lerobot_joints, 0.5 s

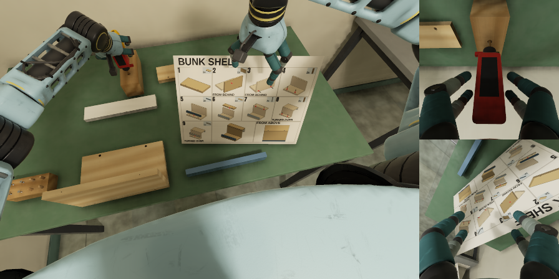R joints 94 57 -78 122 89 -107 26, 420 -231 304, 12 -17 -98, 80 60 0, 80, tips 19 -48 131, 19 48 131, -19 48 131, -19 -48 131. L joints 73 16 -75 52 45 -52 -51, 748 125 179, 67 -5 -74, 8 100 1, 58, tips 18 37 131, 19 -37 131, -19 -37 131, -19 37 131. Torso joints 729. Base. Head -17 64. Camera 114 -19 627, 42 -13 -90, -29 -96 0
{"right_j1.pos": 94.0, "right_j2.pos": 57.3, "right_j3.pos": -78.2, "right_j4.pos": 121.8, "right_j5.pos": 88.8, "right_j6.pos": -107.3, "right_j7.pos": 26.1, "right_grip.pos": 72, "right_thumb_x.pos": 18.8, "right_thumb_y.pos": -48.0, "right_thumb_z.pos": 130.7, "right_index_x.pos": 18.6, "right_index_y.pos": 48.1, "right_index_z.pos": 131.3, "right_middle_x.pos": -18.6, "right_middle_y.pos": 48.1, "right_middle_z.pos": 131.0, "right_ring_x.pos": -18.6, "right_ring_y.pos": -47.8, "right_ring_z.pos": 131.1, "left_j1.pos": 73.0, "left_j2.pos": 16.0, "left_j3.pos": -75.2, "left_j4.pos": 52.3, "left_j5.pos": 45.4, "left_j6.pos": -52.3, "left_j7.pos": -50.7, "left_grip.pos": 52, "left_thumb_x.pos": 18.2, "left_thumb_y.pos": 37.3, "left_thumb_z.pos": 131.0, "left_index_x.pos": 18.6, "left_index_y.pos": -37.3, "left_index_z.pos": 130.9, "left_middle_x.pos": -18.6, "left_middle_y.pos": -37.3, "left_middle_z.pos": 131.0, "left_ring_x.pos": -18.6, "left_ring_y.pos": 37.5, "left_ring_z.pos": 131.1, "t1.pos": 728.7, "forward.pos": 0.0, "left.pos": 0.0, "turn_left.pos": 0.0, "pan.pos": -17.0, "tilt.pos": 63.9}

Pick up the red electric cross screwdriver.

{"right_j1.pos": 94.0, "right_j2.pos": 57.3, "right_j3.pos": -78.2, "right_j4.pos": 121.8, "right_j5.pos": 88.8, "right_j6.pos": -107.3, "right_j7.pos": 26.1, "right_grip.pos": 71, "right_thumb_x.pos": 18.8, "right_thumb_y.pos": -48.5, "right_thumb_z.pos": 130.6, "right_index_x.pos": 18.6, "right_index_y.pos": 48.1, "right_index_z.pos": 131.3, "right_middle_x.pos": -18.6, "right_middle_y.pos": 48.1, "right_middle_z.pos": 131.0, "right_ring_x.pos": -18.6, "right_ring_y.pos": -48.5, "right_ring_z.pos": 131.0, "left_j1.pos": 73.0, "left_j2.pos": 16.0, "left_j3.pos": -75.2, "left_j4.pos": 52.3, "left_j5.pos": 45.4, "left_j6.pos": -52.3, "left_j7.pos": -50.7, "left_grip.pos": 37, "left_thumb_x.pos": 18.2, "left_thumb_y.pos": 27.7, "left_thumb_z.pos": 131.1, "left_index_x.pos": 18.6, "left_index_y.pos": -28.3, "left_index_z.pos": 131.0, "left_middle_x.pos": -18.6, "left_middle_y.pos": -28.3, "left_middle_z.pos": 131.1, "left_ring_x.pos": -18.6, "left_ring_y.pos": 28.4, "left_ring_z.pos": 131.2, "t1.pos": 728.7, "forward.pos": -0.1, "left.pos": 0.1, "turn_left.pos": 0.0, "pan.pos": -17.0, "tilt.pos": 63.9}
